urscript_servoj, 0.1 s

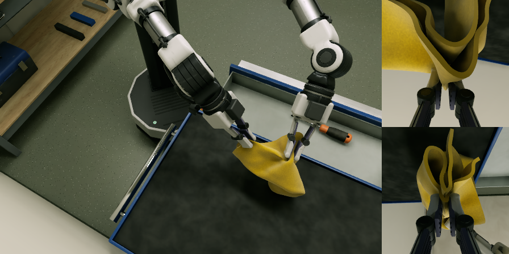R joints 113 -20 32 33 -45 -41, 813 71 1118, 45 45 -77, -71 71 0, 8. L joints 109 2 30 44 -47 -56, 878 157 1123, 57 -51 -65, 58 80 -12, 7. Torso joints 700. Camera 1087 -117 1766, -47 9 -88, 28 96 -5
servoj([1.9656, -0.3408, 0.5634, 0.5688, -0.7929, -0.7112]) # right
rq_move(235) # right
servoj([1.8993, 0.0274, 0.5304, 0.7756, -0.8290, -0.9844]) # left
rq_move(236) # left
set_torso([0.700])

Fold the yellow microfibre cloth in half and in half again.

servoj([2.0197, -0.3370, 0.7091, 0.6150, -0.7567, -0.7868]) # right
rq_move(244) # right
servoj([1.9040, 0.0009, 0.5871, 0.7487, -0.8144, -0.9910]) # left
rq_move(241) # left
